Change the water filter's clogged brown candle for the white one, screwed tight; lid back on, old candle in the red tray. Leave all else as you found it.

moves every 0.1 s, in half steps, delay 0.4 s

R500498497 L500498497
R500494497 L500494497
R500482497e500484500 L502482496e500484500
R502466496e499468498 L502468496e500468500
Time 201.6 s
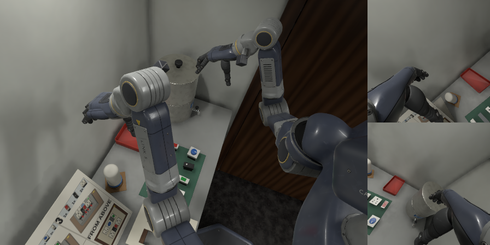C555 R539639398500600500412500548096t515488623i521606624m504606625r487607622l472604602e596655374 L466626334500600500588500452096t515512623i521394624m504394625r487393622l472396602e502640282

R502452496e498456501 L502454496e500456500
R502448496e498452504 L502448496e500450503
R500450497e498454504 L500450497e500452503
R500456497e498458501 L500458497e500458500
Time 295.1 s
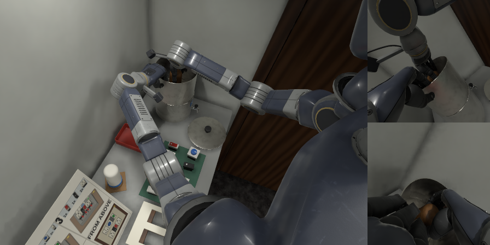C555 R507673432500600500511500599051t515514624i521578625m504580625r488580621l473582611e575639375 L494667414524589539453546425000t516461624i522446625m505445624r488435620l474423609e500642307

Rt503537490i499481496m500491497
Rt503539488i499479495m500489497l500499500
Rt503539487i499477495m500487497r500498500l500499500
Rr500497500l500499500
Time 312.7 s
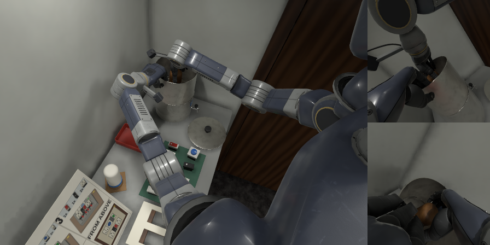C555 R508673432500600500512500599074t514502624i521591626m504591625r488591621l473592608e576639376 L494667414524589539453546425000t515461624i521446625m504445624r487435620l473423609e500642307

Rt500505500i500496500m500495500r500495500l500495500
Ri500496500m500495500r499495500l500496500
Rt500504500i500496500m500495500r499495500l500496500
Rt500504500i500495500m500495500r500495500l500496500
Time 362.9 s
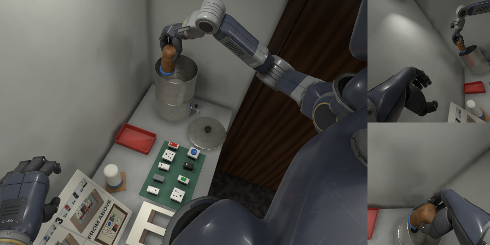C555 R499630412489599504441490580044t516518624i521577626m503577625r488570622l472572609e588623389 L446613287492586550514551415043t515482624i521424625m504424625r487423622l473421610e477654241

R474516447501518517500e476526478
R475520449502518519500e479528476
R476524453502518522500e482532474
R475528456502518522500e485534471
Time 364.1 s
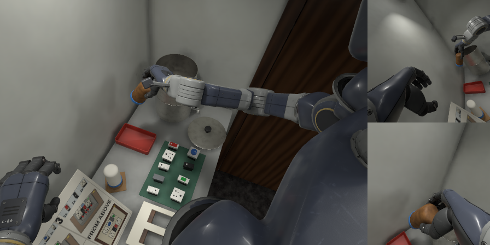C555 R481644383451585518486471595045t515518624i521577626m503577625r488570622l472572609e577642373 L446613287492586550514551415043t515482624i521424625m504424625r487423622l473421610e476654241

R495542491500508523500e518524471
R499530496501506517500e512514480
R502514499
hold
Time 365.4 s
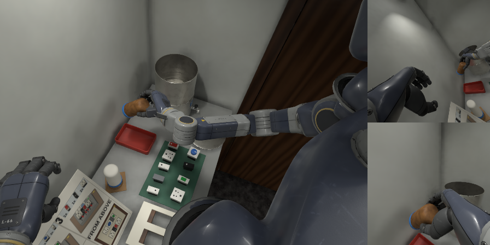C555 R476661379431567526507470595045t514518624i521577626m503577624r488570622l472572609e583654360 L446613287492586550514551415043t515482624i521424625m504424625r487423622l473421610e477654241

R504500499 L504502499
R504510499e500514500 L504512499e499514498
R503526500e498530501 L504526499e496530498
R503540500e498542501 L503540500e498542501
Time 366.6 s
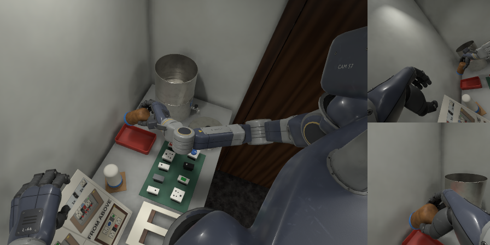C555 R476677379430567526507469595045t515518624i521577626m503577624r488570622l472572609e584667360 L446629287492586550514551415043t515482624i521424625m504424625r487423622l473421610e478667241

R504528499e495538504 L504528499e488534497
R503514500e495526504 L504516499e489522496
Re497508502
hold
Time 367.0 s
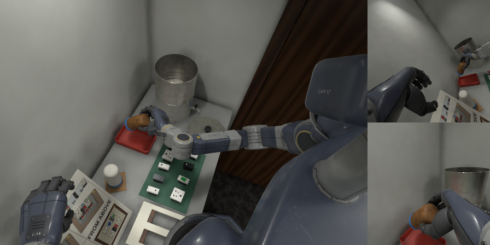C555 R476685379430567526507470595045t515518624i521577626m503577624r488570622l472572609e584676360 L446637287492586550514551415043t515482624i521424625m504424625r487423622l473421610e478676241

hold
hold
hold
R502504499501502504500
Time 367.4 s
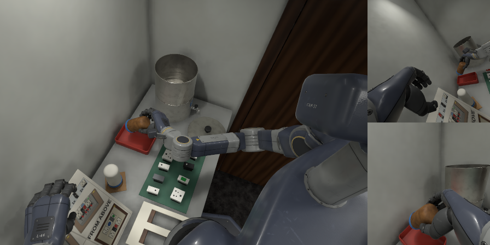C555 R476688379430567526507470595045t515518624i521577626m503577624r488570622l472572609e584682360 L446641287492586550514551415043t515482624i521424625m504424625r487423622l473421610e476681240

R499508498501502507500
R496514498501502512500
R496518501501502514500
R497522500500502516500
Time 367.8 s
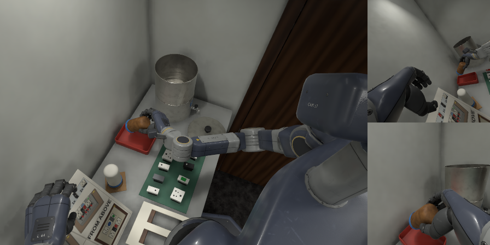C555 R476688379430567527507470595045t515518624i521577626m503577624r488570622l472572609e584681360 L447641287492586550514551415043t515482624i521424625m504424625r487423622l473421610e477681240

R497526500501504517500
R493528498502504516500
R493530498501502514500
R493530498500502513500
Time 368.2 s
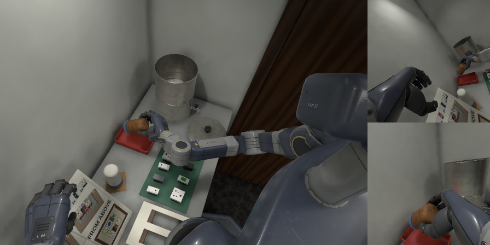C555 R475692379425560528511470595045t515518624i521577626m503577624r488570622l472572609e584683358 L447641287492586550514551415043t515482624i521424625m504424625r487423622l473421610e477681240

R496530498500502513500
R497528500500502510500
R497528500501502507500e491496502
R497526500501502507500
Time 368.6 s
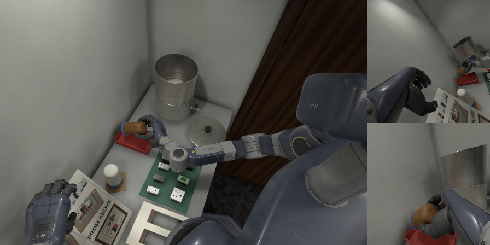C555 R473698379420552530516471594045t515518624i521577626m503577624r488570622l472572609e585685355 L447641287492586550514551415043t515482624i521424625m504424625r487423622l473421610e477681240

R497526500501500507500
R500522500
R500514500
R502506499
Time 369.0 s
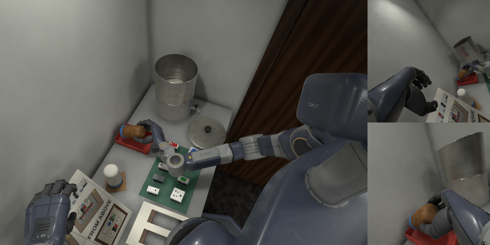C555 R471705379417546532520472594045t515518624i521577626m503577624r488570622l472572609e584685354 L447641287492586550514551415043t515482624i521424625m504424625r487423622l473421610e477681240

R503500500
hold
hold
R504500499
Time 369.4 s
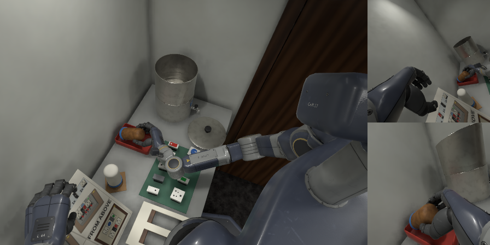C555 R470710379416544531520472594045t515518624i521577626m503577624r488570622l472572609e582685354 L447641287492586550514551415043t515482624i521424625m504424625r487423622l473421610e477681240

R506502498
R506502498
R504502499
R506504501
R506504498
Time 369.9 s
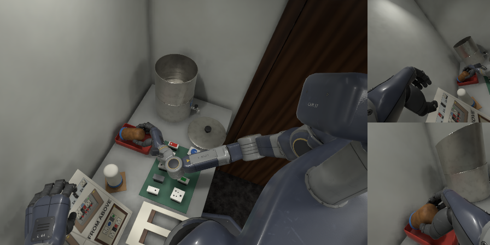C555 R470710379416544531520472594045t515518624i521577626m503577624r488570622l472572609e582685354 L447641287492586550514551415043t515482624i521424625m504424625r487423622l473421610e477681240

R506504498
hold
R503500500
hold
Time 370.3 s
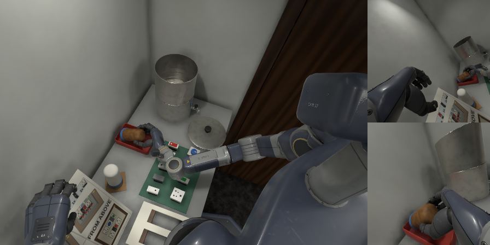C555 R471711379416544531520472594045t515518624i521577626m503577624r488570622l472572609e583685353 L447641287492586550514551415043t515482624i521424625m504424625r487423622l473421610e477681240

hold
hold
R502500499t501521496i499487498m501492498
Rt500499500i500499500m500499500
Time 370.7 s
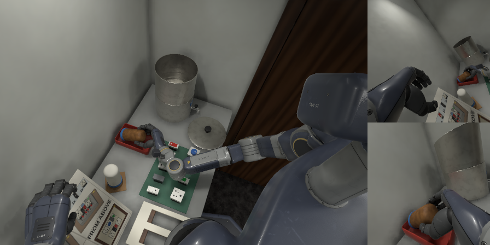C555 R471712379416544532521472594045t515518624i521577626m503577624r488570622l472572609e583685353 L447641287492586550514551415043t515482624i521424625m504424625r487423622l473421610e477681240

Rt500499500i500502500m500501500r500502500l500502500
Rt500498500i500503500m500503500r500503500l500503500
Rt501498500i500504500m500504500r500505500l500505500
Rt501492499i500507500m500508500r500512500l500512500
Rt500487500i500512500m500513501r500518500l500516499
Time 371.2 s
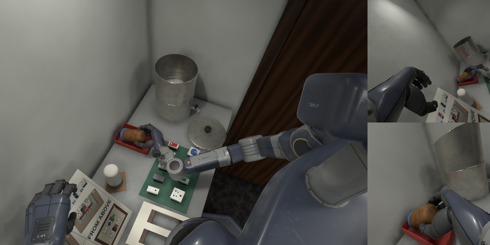C555 R471712379416544532521472594046t515516625i521577626m504577625r488570622l472572609e583685353 L447641287492586550514551415043t515482624i521424625m504424625r487423622l473421610e477681240

Rt500491500i500508500m501509501
Rm501503500r500507499
Rt499500500
Rt500501500i500499500
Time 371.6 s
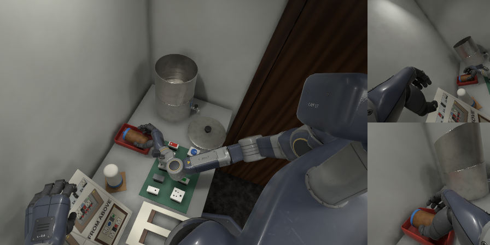C555 R471712379416544531521472594056t516512624i521582626m503582625r488576622l472579610e583685353 L447641287492586550514551415043t515482624i521424625m504424625r487423622l473421610e477681240

Rt500501500
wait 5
R502500499
hold
hold
hold
R504484499t500494500i500506500m500506500r500506500l500506498
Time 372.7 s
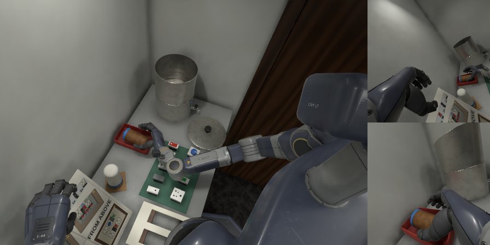C555 R471712379416544531521472594071t515504624i521589626m504590625r488590621l472591608e583685353 L447641287492586550514551415043t515482624i521424625m504424625r487423622l473421610e477681240

R506468498
R508452497r500505500
R509440495e509498508
R512436493500496497500e513498510
